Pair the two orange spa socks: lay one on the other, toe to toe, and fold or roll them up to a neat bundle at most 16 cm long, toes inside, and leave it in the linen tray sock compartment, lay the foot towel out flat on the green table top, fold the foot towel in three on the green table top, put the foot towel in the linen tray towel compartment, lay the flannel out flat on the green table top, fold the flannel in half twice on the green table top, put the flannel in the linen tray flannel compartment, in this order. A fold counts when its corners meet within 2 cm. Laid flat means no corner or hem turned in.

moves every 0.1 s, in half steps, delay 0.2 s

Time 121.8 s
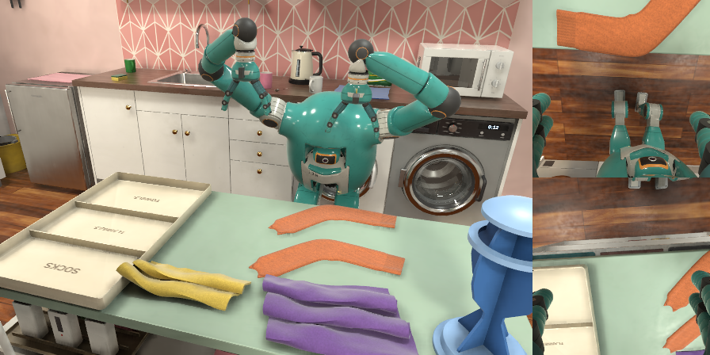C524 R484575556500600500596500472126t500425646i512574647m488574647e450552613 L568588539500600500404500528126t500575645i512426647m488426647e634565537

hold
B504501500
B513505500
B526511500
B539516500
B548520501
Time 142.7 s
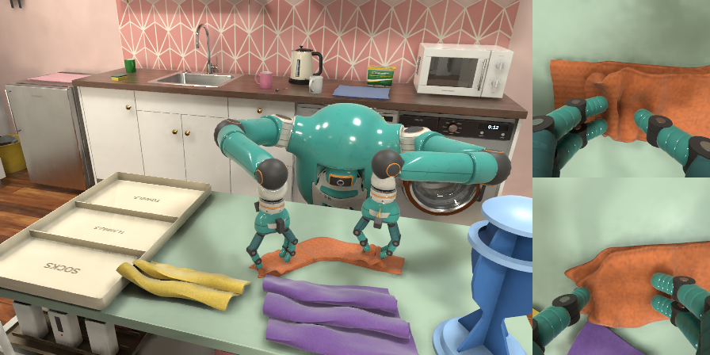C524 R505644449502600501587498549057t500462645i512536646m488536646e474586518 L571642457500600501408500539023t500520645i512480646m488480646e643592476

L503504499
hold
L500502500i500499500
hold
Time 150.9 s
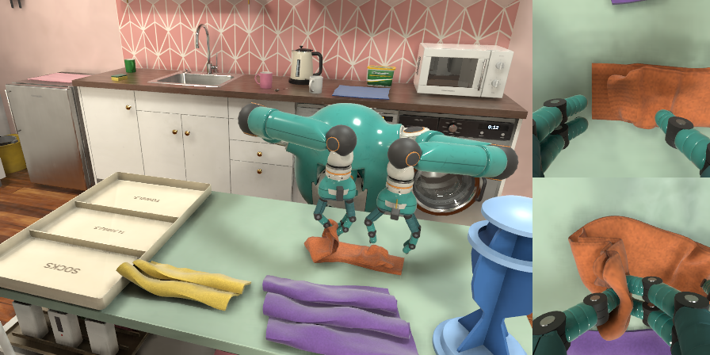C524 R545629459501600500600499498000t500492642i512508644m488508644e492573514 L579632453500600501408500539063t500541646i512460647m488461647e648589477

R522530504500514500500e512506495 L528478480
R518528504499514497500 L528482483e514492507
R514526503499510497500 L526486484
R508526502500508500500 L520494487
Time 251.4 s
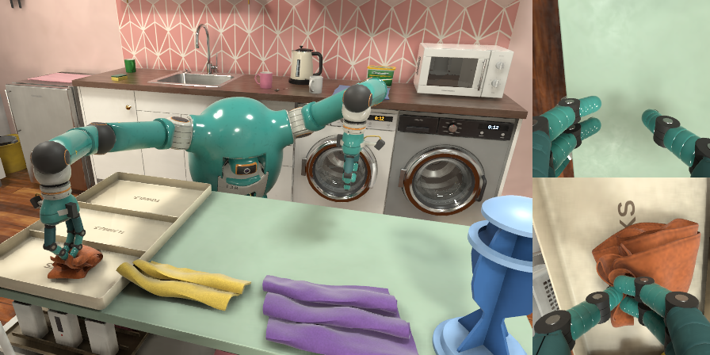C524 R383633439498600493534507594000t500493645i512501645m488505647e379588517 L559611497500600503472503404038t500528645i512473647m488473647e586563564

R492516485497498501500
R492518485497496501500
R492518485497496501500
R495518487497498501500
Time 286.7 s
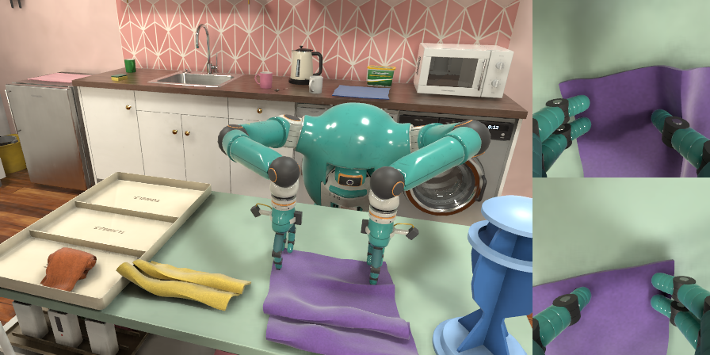C524 R512645455501600502529498596057t500463646i512536647m488536647e477590520 L567645440501600501471502404058t500538646i512462647m488463647e628574480

R495506491t500527492i500478495m500478495 L498506490t500471491i500523495m500523495
R495504491t500522493i500481496m500481495 L498504490t500476492i500521495m500521495
R497500492t500513496i500486497m500486497 L498502490t500484495i500516496m500516496
R500500491t500508499i500490499m500490499 L495500491i500511498m500512498
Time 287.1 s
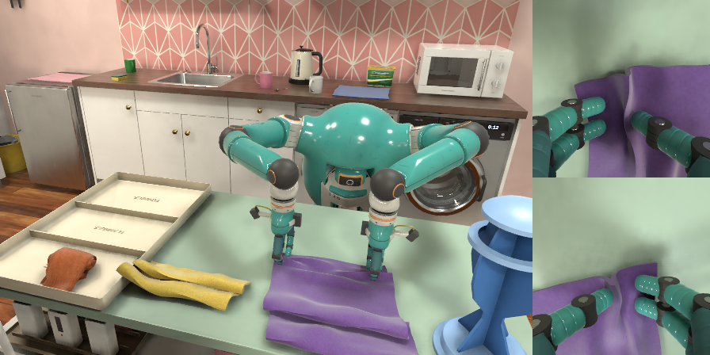C524 R511646453501600503528497596012t500488639i512517642m488517643e478591519 L566646439500600502471502404015t500513640i512481644m488482643e627575479

R498500490t500504501i500493500m500494500 L495500491t500496501i500506500m500506500
R496502489t500509498i500490498m500491498 L495502491t500494499i500508499m500508499
R495502491i500489497 L497502492t500494499m500507498
R495504491t500514494i500485495m500487495 L497504492t500488495i500513496m500512496
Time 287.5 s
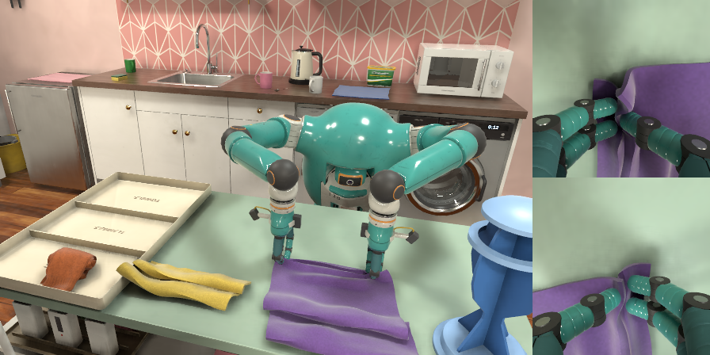C524 R511645452501600503528497596004t500491641i512513644m488511644e479591518 L566646437500600502471502404001t500507640i512488644m488489644e625576479

R496504489t500515493i500484494m500486495 L498504490t500487494i500513495m500513495
R496504489m500485494 L498502490t500486493i500515494m500514494
R495504491t500516492i500483493 L498504490t500485493m500515494
R495504491m500484493 L498502490
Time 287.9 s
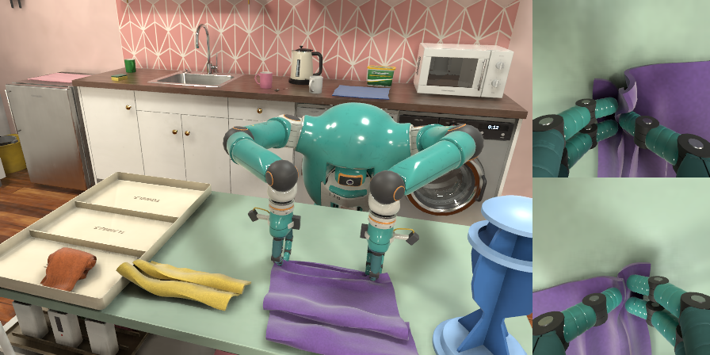C524 R510645450501600503528497596003t500492641i512513645m488511644e481591517 L565645436500600502471502404000t500507641i512489644m488490644e624577479

Lt500485492i500516493
R500504496i500482493 L498502495t500484492m500516493
R499502497
hold
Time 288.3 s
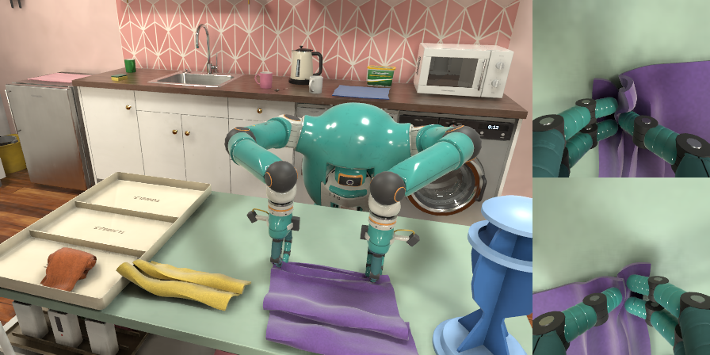C524 R510645448501600503529497596002t500492642i512513645m488510645e482591516 L565645434500600502471502404000t500506641i512489645m488490645e623578479

Rt500517491m500484493 Lt500484491i500517493m500517492
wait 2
R498496499i500482492 L500496500
R498486499 L501486498
R499474497 L499474497
R501462498497500501500m500484493 L499462497e493478510
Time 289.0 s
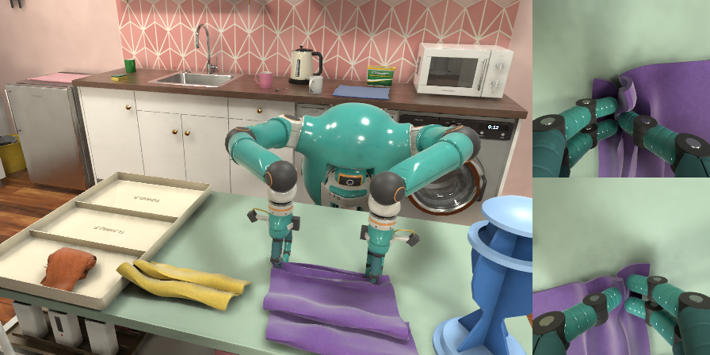C524 R510645448501600503528497596002t500492642i512512645m488510645e482591516 L565645434500600502471502404000t500506642i512489645m488490645e622578479

R503454499492500503500e497468510 L502452496493500501500
R504446500484500506500 L504444493485500504500
R503442499481500506500t500518490i500482492 L504442493481500506500i500517492
R502442496481500506500m500484492 L501442494479500506500t500483491
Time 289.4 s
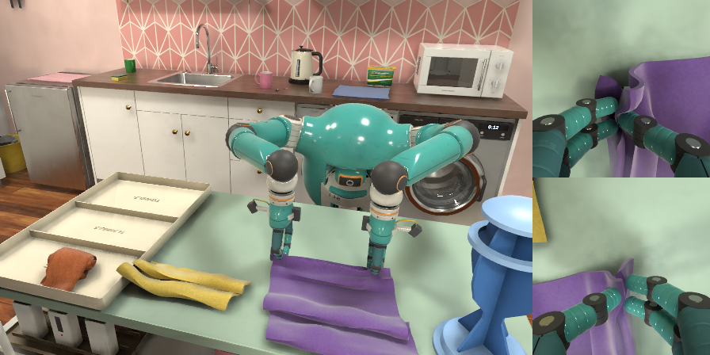C524 R510637448500600500528500596002t500492642i512512645m488510645e483587517 L565637433500600500471500404000t500506642i512489645m488490645e622574481

R501446494482500505500 L499446493479500506500
R500448491481500506500 L498446490481500506500
R500448491479500506500 L499444488481500506500i500518492m500517492
R501448489479500506500 L502446487481500506500
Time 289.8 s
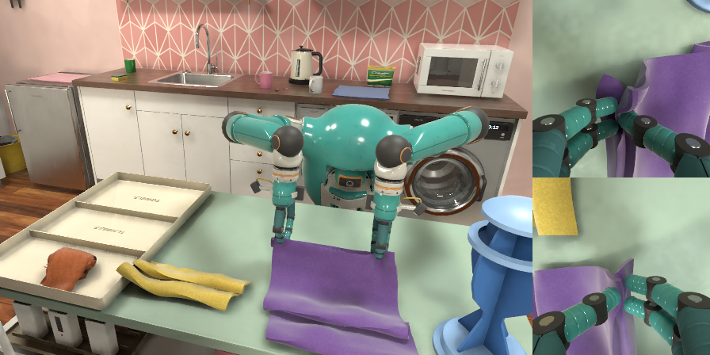C524 R510625447496599486528515595002t500491642i512512645m488509645e480580521 L565625431496599485472485405000t500506642i512489645m488490645e628566484

R500448487481500506500 L501444485479500506500
R501450485481500506500 L502448483481500506500
R500454487482500505500 L502454483484500506500t500482490
R501460489485500504500 L502462487485500504500e514492503
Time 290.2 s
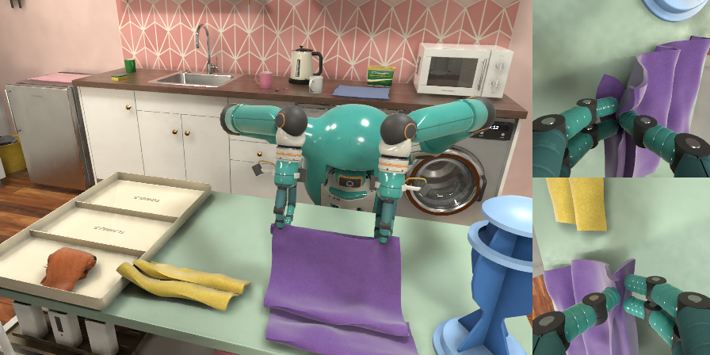C524 R510613444491595471527530592002t500491643i512511645m488509645e479575524 L565613428491595471473470409000t500506642i512489645m488490645e632560487

R500470491489500504500 L500472491488500503500
R501480494492500503500 L502482492492500503500
R502492496 L501492494e504506497
hold
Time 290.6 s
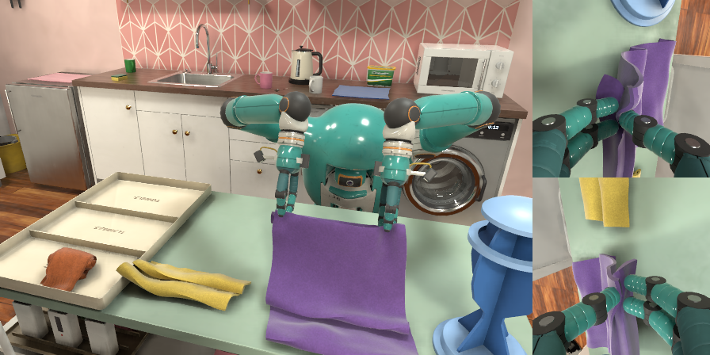C524 R510604441489591461526541588002t500491643i512511645m488509645e479571525 L565604425488591461474459413000t500506642i512489645m488490645e635558488

hold
hold
hold
hold
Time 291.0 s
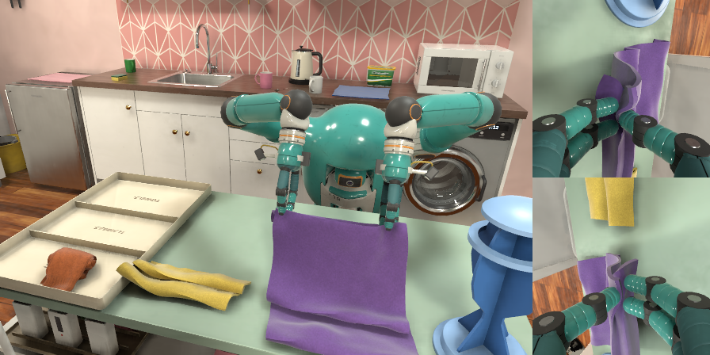C524 R510603441488591460526542587002t500491643i512511645m488509645e479571525 L565603424488591460474458413000t500506642i512489645m488490645e635559488

R499494497497500501500 L499492497497500501500
R499484493495500502500 L498484495495500502500
R500474491492500503500 L499476493492500503500
R502468487489500504500t500520489 L501470489489500504500e504498500
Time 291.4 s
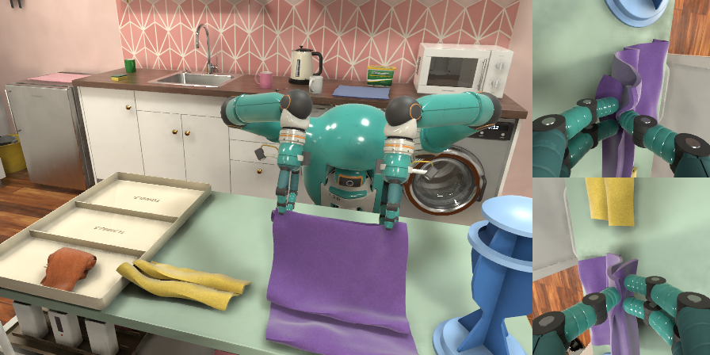C524 R510603440488590459526543587002t500491643i512511645m488509645e479570526 L565603424488590459474457414000t500506642i512489645m488490645e635558488

R499460484487500505500 L501462485487500505500m500517492
R500454482485500504500 L501456480485498504500e504500500
R500444478482500505500 L497446479482500505500e504504497
R496440476479500506500 L497442479479500506500
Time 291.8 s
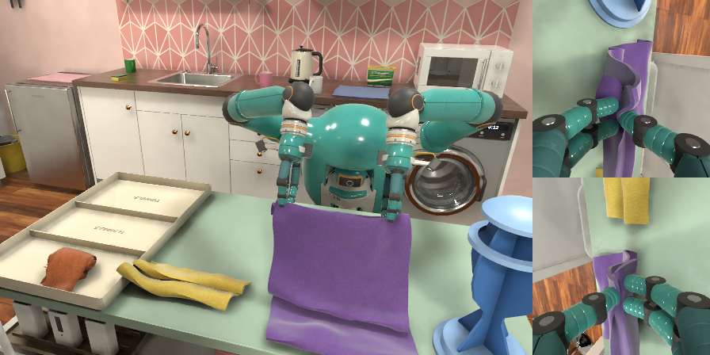C524 R510596438486587452525550583002t500491643i512511645m488509645e480568526 L565596422485587452475450417000t500506642i512489645m488490645e636558488

R497436474479500507500 L498438477479500507500
R499436475479500507500 L496434476479500507500m500517492e501496503
R501436476477500506500 L498436472479500507500
R502438474477500506500 L498438472479500507500
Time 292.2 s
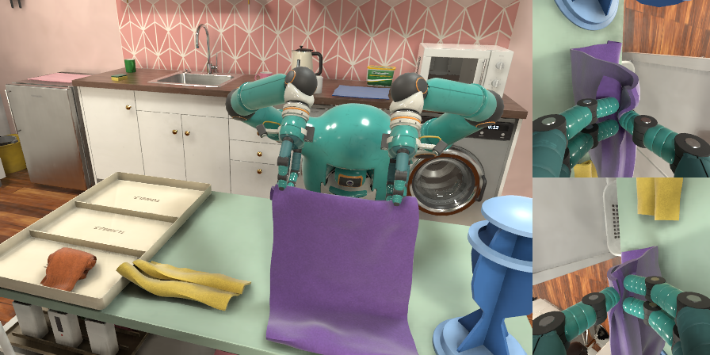C524 R510583432483579441522562575002t500490643i512510645m488509644e483564526 L564583416482578440477438425000t500507642i512490645m488490645e637557489

R499436475479500507500 L497436474477500506500
R496436476479500507500 L497436474477500506500
R496438476479500507500 L497436474479500507500e490504497
R494436475477500506500 L495434473479500507500
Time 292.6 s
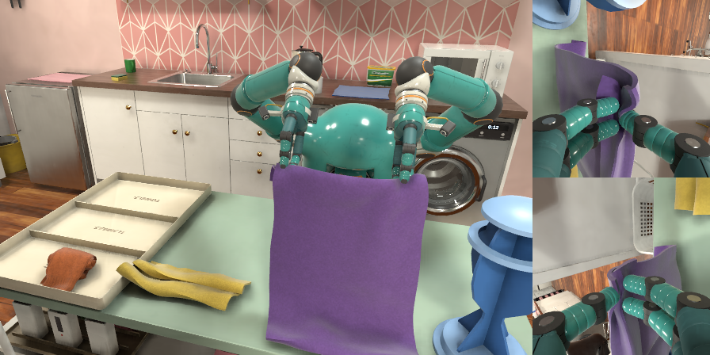C524 R510569426479567429519574564002t500490644i512510645m488508644e487560527 L564569410479567429481425436000t500507643i512490645m488491645e636555490

R495436473477502506500 L495438473479500507500
R497436474477500506500 L494438477477500506500
R499438475479500507500 L496440476477500506500
R495440473479500507500 L495438473477500506500
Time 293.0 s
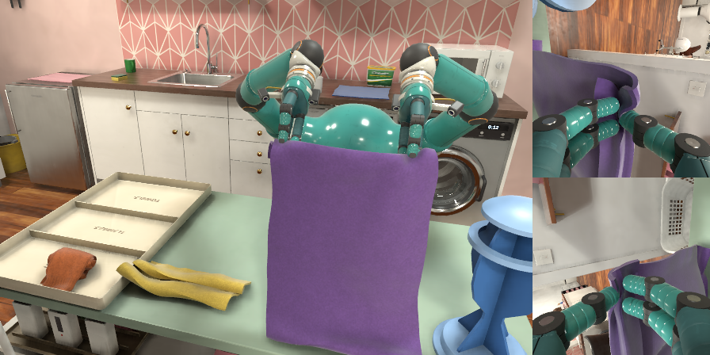C524 R509555421476554419516584551002t500490644i512510645m488508644e491558526 L563555404475553419485416449000t500507643i512490645m488491645e633555490

R495440473477500506500 L496438471479500507500
R493440474477500506500m500485494 L497440474479498507500
R494444477479500506500 L497446479481498506500
R494452479481500506500 L497452479482500505500
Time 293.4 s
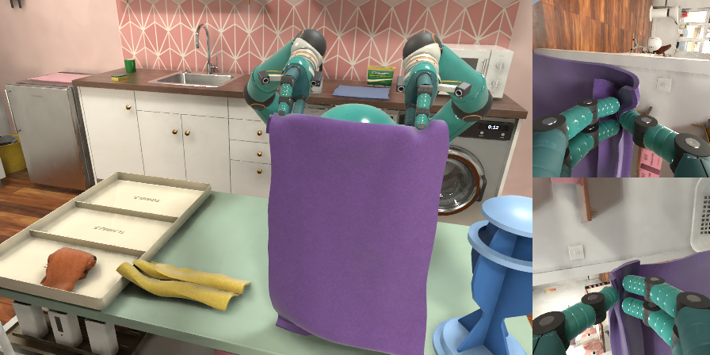C524 R508541415474539412511592537002t500489644i512509644m488508644e496556525 L562541398473538412489408463000t500507643i512490645m488491645e629554491

R495460482484500506500 L496460480485500504500
R496468485489500504500t500522487 L496468485487500505500
R497472488492500503500 L496474489489500504500
R500480491492500503500 L500482491492500503500
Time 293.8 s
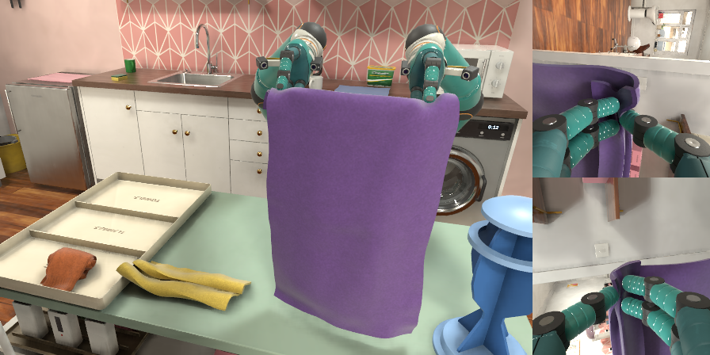C524 R507530410473526407507597525002t500489644i512509644m488507644e502555524 L562530393472526408492404475000t500507643i512490645m488491645e624553492

R500490496 L500490496
hold
hold
hold
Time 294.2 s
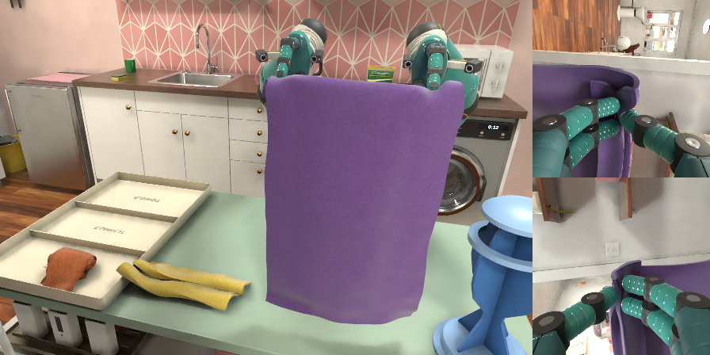C524 R507526408472521406506598520002t500489644i512509644m488507644e506555523 L561526392472520406494402480000t500507643i512490645m488491645e622553492

hold
hold
hold
hold
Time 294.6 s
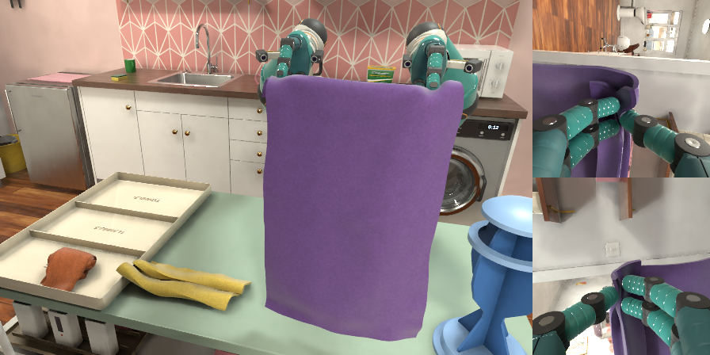C524 R507526408472521406506598520002t500489644i512509644m488507644e506555523 L561526392472520406494402481000t500507643i512490645m488491645e622553492

hold
hold
hold
hold
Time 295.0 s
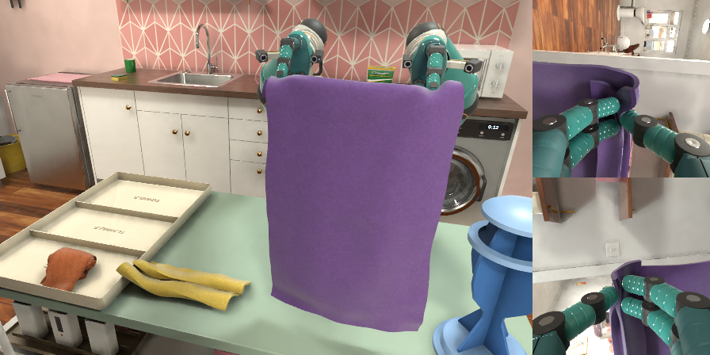C524 R507526408472521406506598520002t500489644i512509644m488507644e506555523 L561526392472520406494402481000t500507643i512490645m488491645e622553492

hold
hold
hold
hold
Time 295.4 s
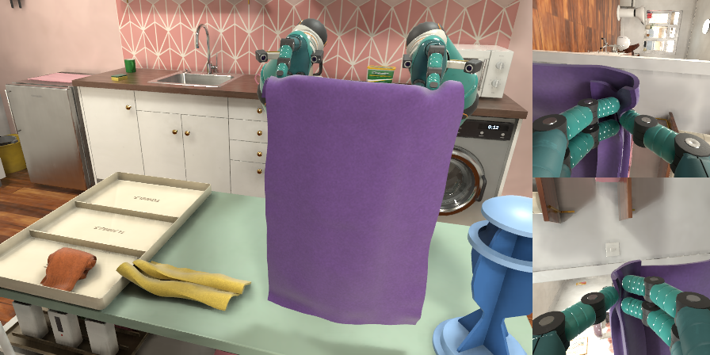C524 R507526408472521406506598520002t500489644i512509644m488507644e506555523 L561526392472520406494402481000t500507643i512490645m488491645e622553492

hold
hold
hold
hold
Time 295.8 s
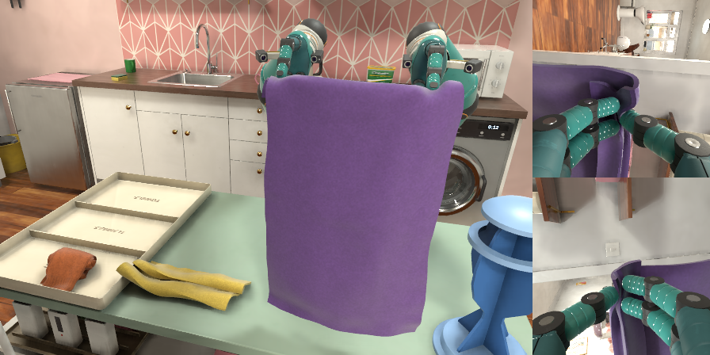C524 R507526408472521406506598520002t500489644i512509644m488507644e506555523 L561526392472520406494402481000t500507643i512490645m488491645e622553492

hold
hold
hold
hold
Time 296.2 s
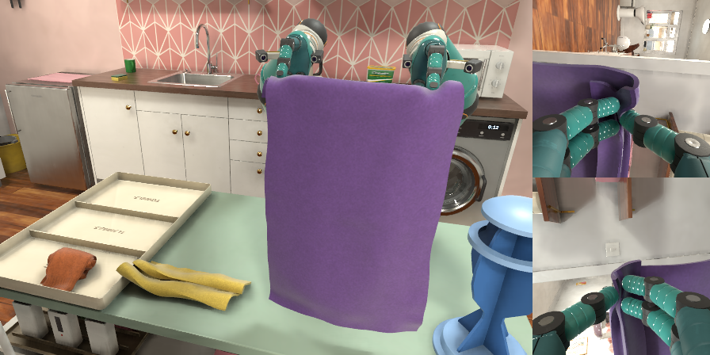C524 R507526408472521406506598520002t500489644i512509644m488507644e506555523 L561526392472520406494402481000t500507643i512490645m488491645e622553492

hold
hold
hold
hold
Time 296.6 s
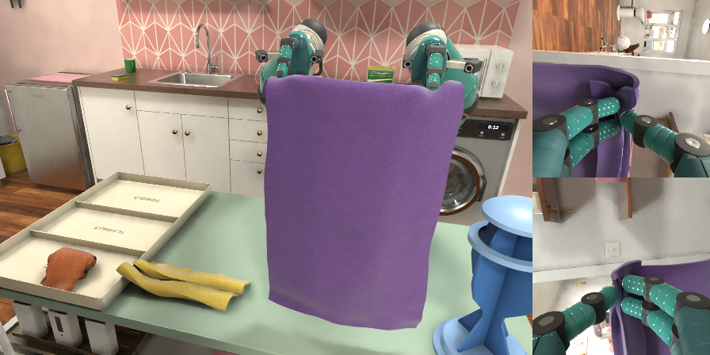C524 R507526408472521406506598520002t500489644i512509644m488507644e506555523 L561526392472520406494402481000t500507643i512490645m488491645e622553492

hold
hold
hold
hold
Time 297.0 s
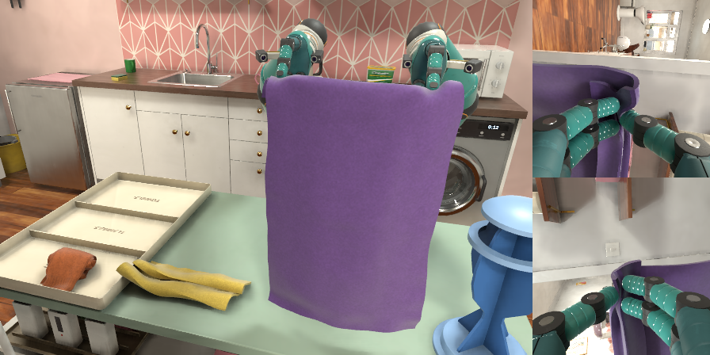C524 R507526408472521406506598520002t500489644i512509644m488507644e506555523 L561526392472520406494402481000t500507643i512490645m488491645e622553492

hold
hold
hold
hold
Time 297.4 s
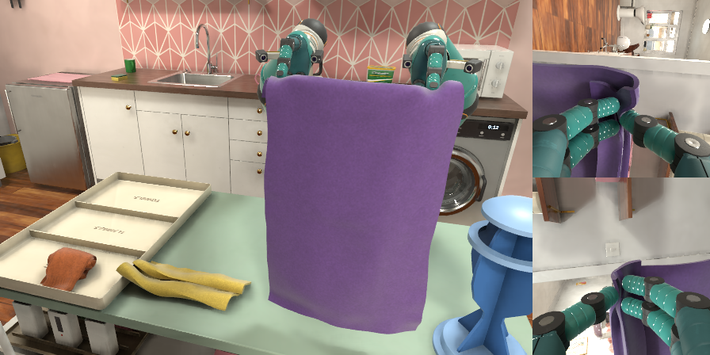C524 R507526408472521406506598520002t500489644i512509644m488507644e506555523 L561526392472520406494402481000t500507643i512490645m488491645e622553492

hold
hold
hold
hold
R500506500 L500506500
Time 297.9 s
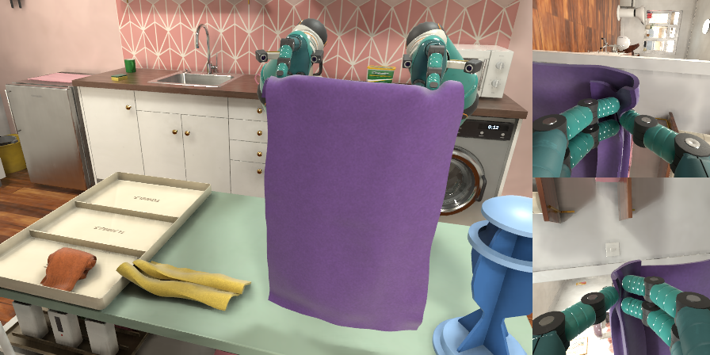C524 R507526408472521406506598520002t500489644i512509644m488507644e506555523 L561526392472520406494402481000t500507643i512490645m488491645e622553492

R500514500 L500512500
R500520500 L500520500
R500522500 L500524500
R500526500 L500528500
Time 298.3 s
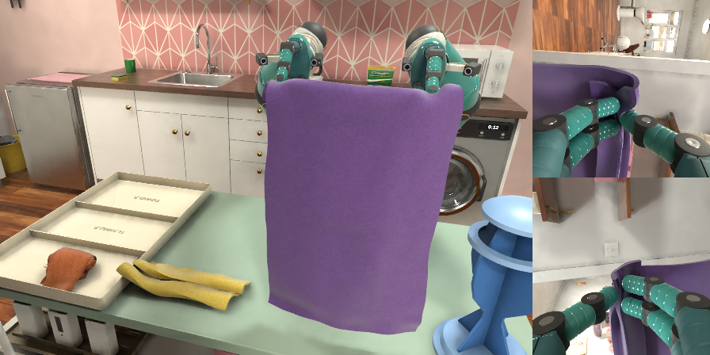C524 R507528408472521406506598520002t500489644i512509644m488507644e504555523 L561528392472520406494402481000t500507643i512490645m488491645e623554492

R502532501 L500532500
R502536505 L504536506
R505538512e465502512 L505538513503500499500
R506538521505500498500 L506538521508500497500
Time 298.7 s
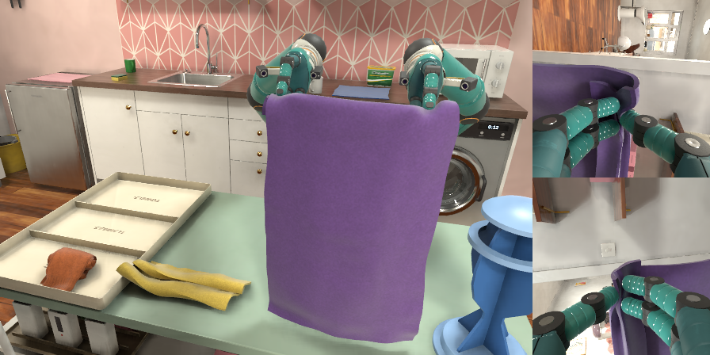C524 R507534408472521406506598520002t500489644i512509644m488507644e498557524 L561535392472520406494402481000t500507643i512490645m488491645e628555490

R507538528513500495500 L507538526512500497500
R508540533516500494500 L509540531515500496500
R511544537518500495500 L513544533518500495500e528510493
R510546543519500494500 L515544538519500494500
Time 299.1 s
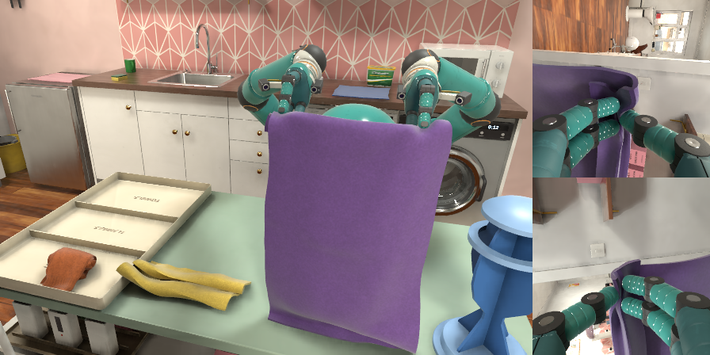C524 R508543413472527408508596526002t500489644i512509644m488507644e491557526 L562543397472527408493404475000t500507643i512490645m488491645e635556489

R511546546521500493500 L516544544521500493500
R513546546521500493500m500485493 L518544549521500493500m500517492
R515546547521500493500i500484493 L517546551521500493500
R517546548521500494500t500522488 L516546550521500494500e522512495
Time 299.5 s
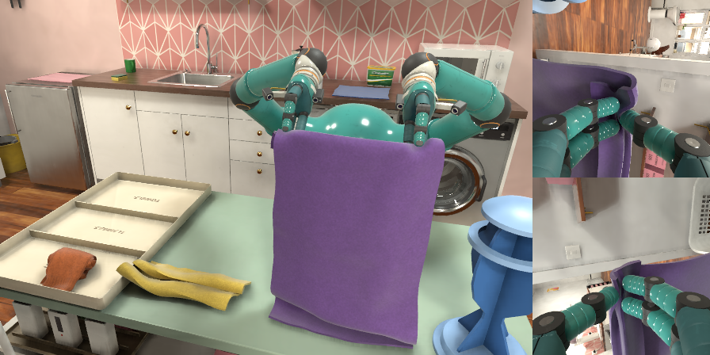C524 R511553423474541413512591539002t500489644i512509644m488507645e486557530 L565553406474541412488409461000t500507643i512490645m488491645e641558489

R517544548521500494500 L514546549521500494500i500517492
R517546548521500493500 L515548547521500493500
R517548546523500494500 L515546547521500493500t500481489
R516548545523500494500 L515548547521500493500
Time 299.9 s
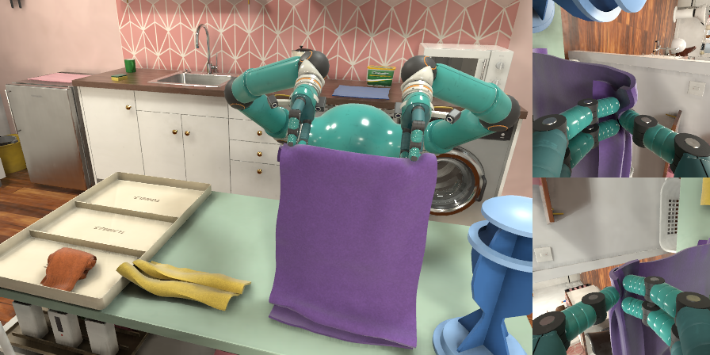C524 R514563433476554420516584552002t500490644i512510645m488508645e481558532 L569564417476554420485416448000t500507643i512490645m488491645e647560488

R514546545521500494500 L514548545523500494500
R513546546521500494500 L514548545523500494500
R513548546521500493500 L513550546521500493500
R513548546521500493500 L515550547521500494500
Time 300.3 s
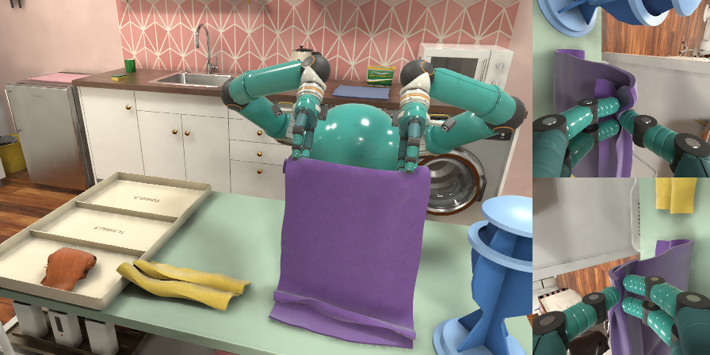C524 R517574444479567429519574565002t500490644i512510645m488508645e479559534 L572574427479568429481426435000t500507643i512490645m488491645e651561489

R513548546521500493500i500482492m500484492e490502506 L515550547521500494500
R514548545521500494500t500521488 L515548547521500493500
R516548545521500494500 L513548546521500493500
R515548547521500493500 L514548545521500493500
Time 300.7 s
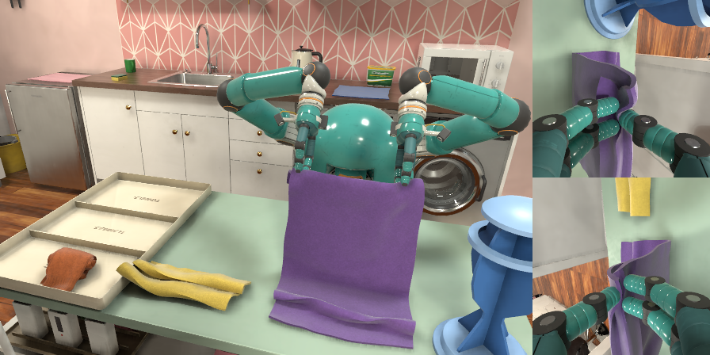C524 R520585454483579441522562575002t500491644i512510646m488508645e476560535 L575586438482578440478438425000t500506642i512490646m488491645e655562489

R514548549521500493500 L514548545521500493500
R514550549523500494500 L516548545521500493500
R516550545523500494500 L516548544523500494500
R516548545521500493500 L515548543523500494500
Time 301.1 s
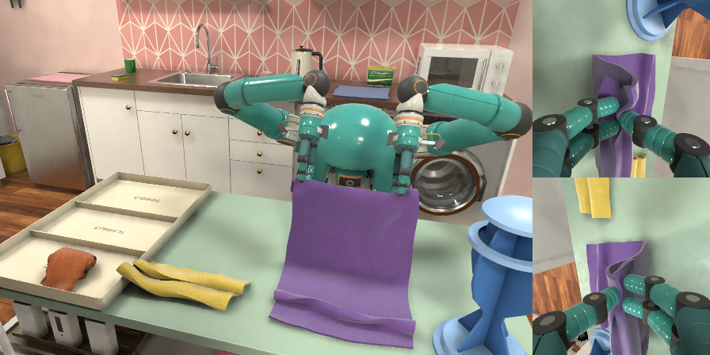C524 R523596465486587453525548584001t500491643i512511646m488508645e473562535 L578596448486587453475451416000t500506642i512490646m488491645e657564488

R515548547521500493500 L515550543521500494500
R514546545521500494500 L516550545521500494500
R516548545521500494500e494508499 L516548545521500493500e509508500
R516548545521500493500 L514548545521500493500
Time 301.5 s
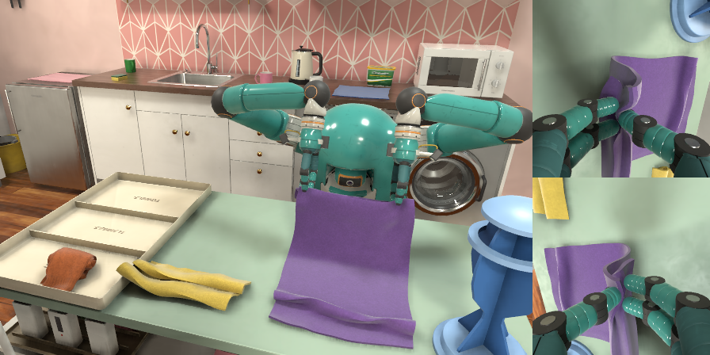C524 R527606475491594468527533590001t500491643i512511646m488508645e471565535 L582607458490594467473466410000t500506642i512489646m488491645e659567487

R513548546521500493500 L513546546521500493500
R513548546521500493500 L514546549521500494500
R516546545521502494500 L515546547521500494500
R516544544519500494500 L514544545521500494500
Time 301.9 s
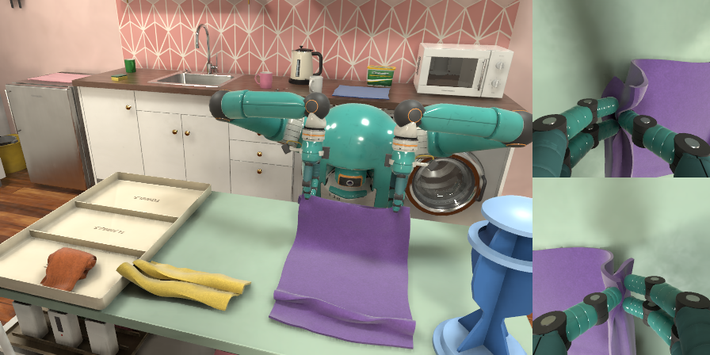C524 R530617486495598483528518594001t500492643i512511646m488509645e470568535 L585617469495598482472482406000t500506642i512489646m488491645e661570487

R514544540519500494500 L511544541519500494500
R508542537518500495500 L510540538516500494500
R508538533515500496500 L510538534515500496500
R508534529 L510534529510500498500
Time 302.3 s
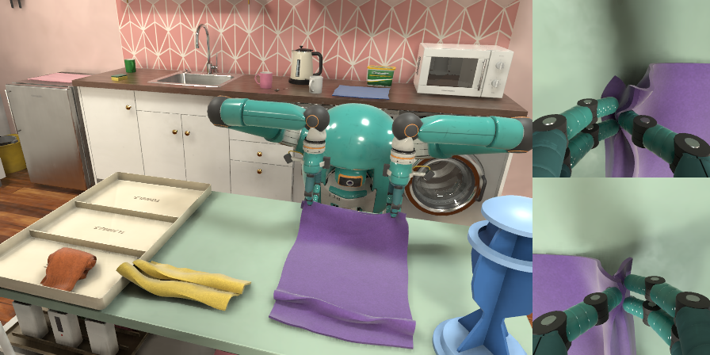C524 R533627495499600497529503596000t500492643i512511646m488509646e468572534 L587627479499600496471496404000t500506642i512489646m488491645e662574486

R507532526504500497500 L509534527e506504501
R505530522 L507530521501500498500
R503530517 L506528519
R503528512 L505526513
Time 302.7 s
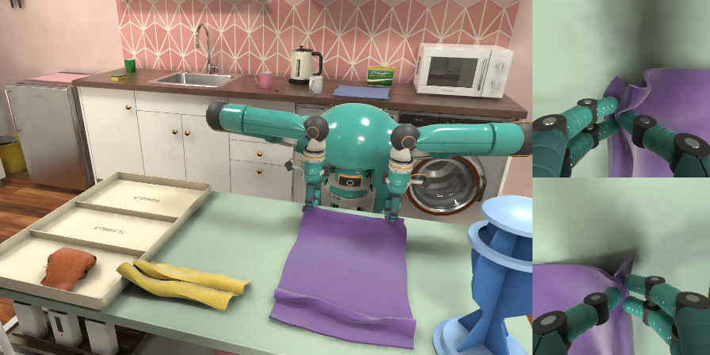C524 R535634502501600502529497596000t500492643i512511646m488509646e467576533 L589635485500600502471502404000t500506642i512489646m488491645e664576485

R505522509 L505522509
R504518506 L503518508
R504514506 L501514507
R500508504
